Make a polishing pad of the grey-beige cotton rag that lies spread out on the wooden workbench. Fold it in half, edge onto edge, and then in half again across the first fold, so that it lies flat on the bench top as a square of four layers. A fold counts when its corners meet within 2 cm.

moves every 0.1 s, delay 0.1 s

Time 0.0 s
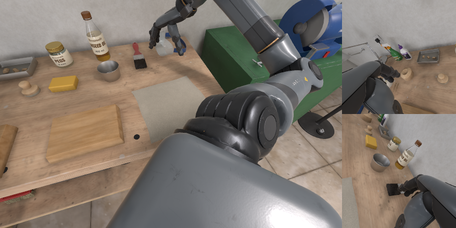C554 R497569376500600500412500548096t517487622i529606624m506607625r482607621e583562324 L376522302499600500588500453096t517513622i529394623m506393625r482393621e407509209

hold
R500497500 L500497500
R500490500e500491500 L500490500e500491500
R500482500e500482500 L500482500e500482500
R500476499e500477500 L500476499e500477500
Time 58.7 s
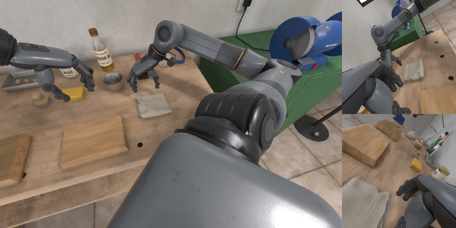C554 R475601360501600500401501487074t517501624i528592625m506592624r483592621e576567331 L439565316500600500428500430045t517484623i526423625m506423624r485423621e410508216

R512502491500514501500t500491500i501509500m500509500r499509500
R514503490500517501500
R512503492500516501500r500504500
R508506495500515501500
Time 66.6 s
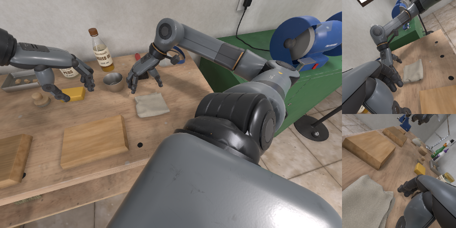C554 R476600359500600500403500477096t517489622i529603624m506605624r482606621e575568331 L439565316500600500428500430045t517484623i526423625m506423624r485423621e410508216

R495503504500505499500t500516501i499490500m500489500r501489500
R495505504500506499500t500517501i499490500m500487500r501488500
R495506503500507500500t499508500i499493498m500488500r501488500
R497507501t499505500i499493499m500495500r500495500
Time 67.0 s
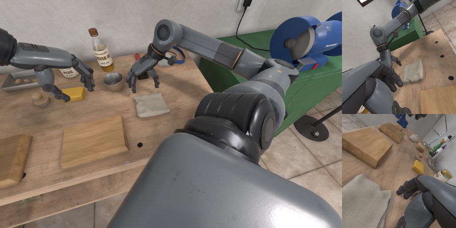C554 R474602360501600500402501482075t517503623i528593626m506595624r483596621e575567332 L439565316500600500428500430045t517484623i526423625m506423624r485423621e410508216

R500507499i500495500m500495500r500495500
R501507499t500504500i500498500m500499500r500496500
R501507499t500500501i500498500m500496500
R500508498m500498500
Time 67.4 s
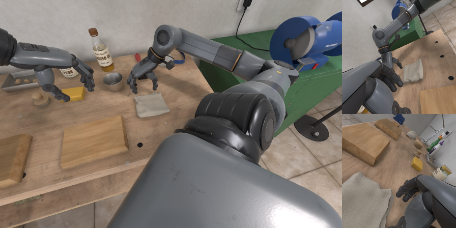C554 R474605361500600500401500486063t516508623i527587625m506588624r484588621e575568331 L439565316500600500428500430045t517484623i526423625m506423624r485423621e410508216

R500507498t500499500r500499500
R500506499
R500506500
R500506500
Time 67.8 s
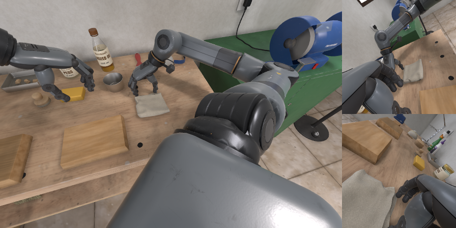C554 R474608360501600500401501486062t516508624i527586625m506586624r484586621e575569330 L439565316500600500428500430045t517484623i526423625m506423624r485423621e410508216

R500505499
R501503499
hold
hold
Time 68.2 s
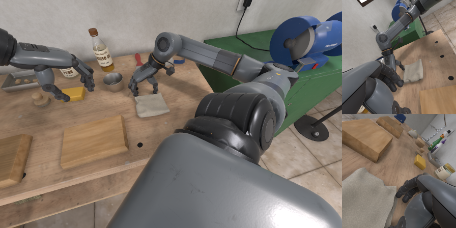C554 R474610360500600500401500486062t516508623i527586625m506586624r484586621e575569330 L439565316500600500428500430045t517484623i526423625m506423624r485423621e410508216

hold
R501502500500501500500t501498500i500501500m500501500r500501500
R502502500500502500500t501497500i500503500m500502500r500502500
R503502499500502500500t501495500i500504500r500503500
R503502499500502500500r500502500
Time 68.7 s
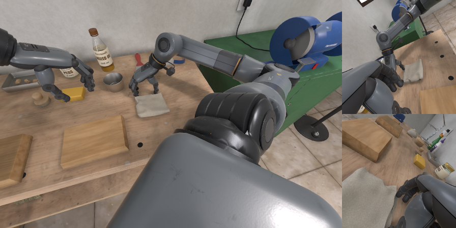C554 R474610360500600500401500488064t517507623i527587624m506588624r484587621e576569330 L439565316500600500428500430045t517484623i526423625m506423624r485423621e410508216

R502502500500502499500t501494500i500505500m500503500r500503500
R502502500i500504500m500502500r500501500
R502502500500502500500t501493500i501506500m500503500r500503500
R502502500m500502500
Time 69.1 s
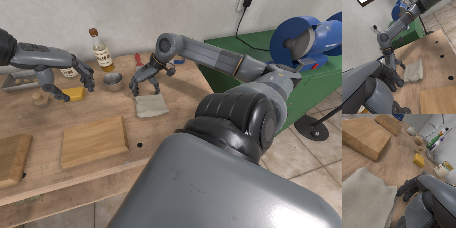C554 R475610360501600500400501490072t517502623i528591625m506590624r484590621e576569329 L439565316500600500428500430045t517484623i526423625m506423624r485423621e410508216

Rt500496500
R501501500
Rt500501500m500499500r500499500
Rt500507501i500497500m500498500r500495500
Rt500513501i500493501m500497500
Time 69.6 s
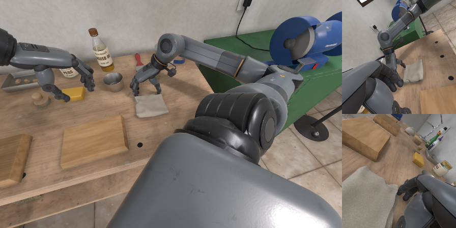C554 R476610360500600500400500491078t517498623i528594625m506591624r483591621e577569328 L439565316500600500428500430045t517484623i526423625m506423624r485423621e410508216

R499499500t500516501i499491501m500496500r500496500
R499496501t500511500r500497500
R499492503t500504500i500496500m500497500r500496500
R499487503i500498499m500497500r500495500
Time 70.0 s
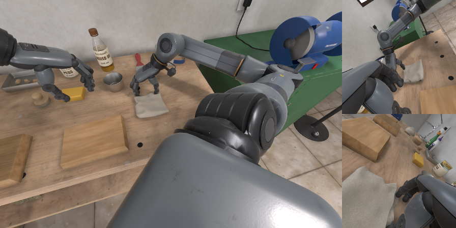C554 R476609360501600500400501491057t517513624i527586626m506587624r484586621e577569329 L439565316500600500428500430045t517484623i526423625m506423624r485423621e410508216

R500486499500495500500t499491499i500504499m500502500r500504500
R500487495500489500500t499489499i501507499m500506500r499508500
R500490496500490501500
R500495498500495501500t500495500
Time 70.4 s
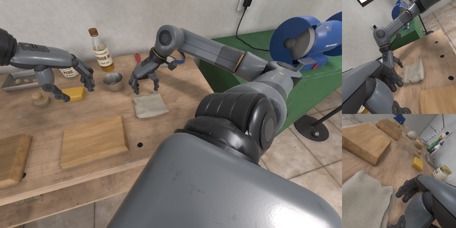C554 R475603359500600500402500482069t516505624i527590624m506590624r484590621e576568330 L439565316500600500428500430045t517484623i526423625m506423624r485423621e410508216

Ri500501500
Rr500501500
R500500499501498501500t500504500i499494500m500496500r500496500
R498500496503493503500m500495500r500495500
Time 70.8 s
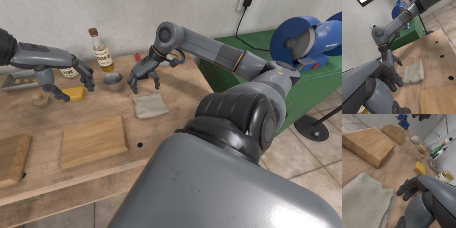C554 R475602359499600500402500479074t516501624i528592624m506592624r483592621e576568330 L439565316500600500428500430045t517484623i526423625m506423624r485423621e410508216

R497501493504488505500t500504500m500495500
R497502493505486505500t500501500m500499500r500497500
R498503495505487505500t501507500i500495500m500498500
R499505497t500502500i500500501
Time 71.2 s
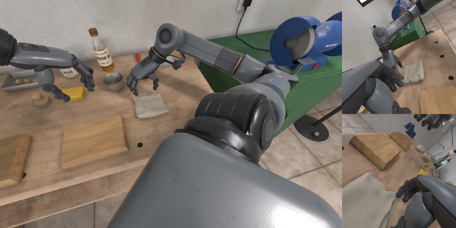C554 R474603357492599506407495462064t517505624i527586624m506587624r484586621e575572329 L439565316500600500428500430045t517484623i526423625m506423624r485423621e410508216

R500508499t500505500i500498500m500498500
R501509499t500499500i500502500
R501508499
R500507500
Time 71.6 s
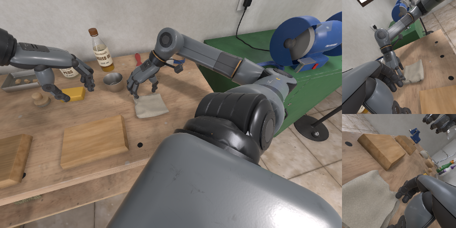C554 R474606357490599507409494459058t517509624i527584625m506585624r484586621e576573328 L439565316500600500428500430045t517484623i526423625m506423624r485423621e410508216

R500506500
R500506500
R500505500
R500503500
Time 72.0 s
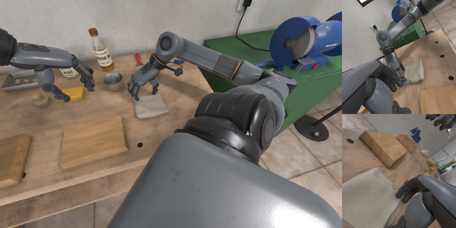C554 R474609356490599507409494459060t517508624i527585625m506585624r484586621e576573328 L439565316500600500428500430045t517484623i526423625m506423624r485423621e410508216

hold
hold
R499502500t500498500i500502500m500502500r500501500
R498502500500501500500t500497500i500503500m500503500r500503500
